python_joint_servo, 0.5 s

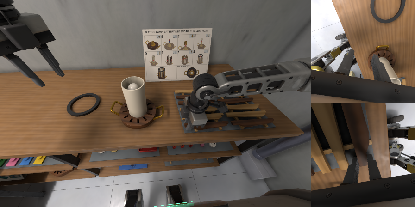R joints 95 48 -112 125 -98 73 -12, 343 -168 28, 0 0 -100, -100 2 0, 20. L joints 115 58 -87 109 -69 108 -66, 381 251 272, 0 0 -100, 86 -51 0, 40. Torso joints 418. Base. Head -5 48. Camera 119 -7 429, 67 -6 -74, -9 -100 0
right.servo_j([1.656, 0.841, -1.950, 2.180, -1.710, 1.281, -0.208])
right.gripper.move(0.020)
left.servo_j([2.004, 1.005, -1.521, 1.900, -1.205, 1.883, -1.152])
left.gripper.move(0.040)
torso.move(0.418)
base.move(0.000, 0.000, 0.000)
head.move(-0.088, 0.836)

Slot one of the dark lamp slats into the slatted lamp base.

right.servo_j([1.726, 0.860, -1.884, 2.162, -1.556, 1.368, -0.191])
right.gripper.move(0.000)
left.servo_j([1.997, 0.935, -1.525, 1.853, -1.131, 1.859, -0.912])
